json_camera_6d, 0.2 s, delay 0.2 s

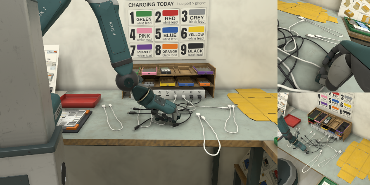R 106 111 863, 16 75 65, 95 6 -30, 3, tips 18 33 106, 18 60 108, 6 43 74. Base. Camera 1178, -3 -96 -29
{"arm": {"position": [0.106, 0.111, 0.863], "rotation": [0.265, -0.663, 0.700, 0.952, 0.063, -0.300], "gripper": 0.003, "thumb": [0.018, 0.033, 0.106], "index": [0.018, 0.060, 0.108], "middle": [0.006, 0.043, 0.074]}, "base": [0.000, 0.000, 0.000]}

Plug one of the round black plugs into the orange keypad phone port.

{"arm": {"position": [0.111, 0.104, 0.903], "rotation": [0.206, -0.678, 0.706, 0.969, 0.042, -0.242], "gripper": 0.003, "thumb": [0.018, 0.033, 0.106], "index": [0.018, 0.060, 0.108], "middle": [0.006, 0.043, 0.074]}, "base": [0.000, 0.000, 0.000]}
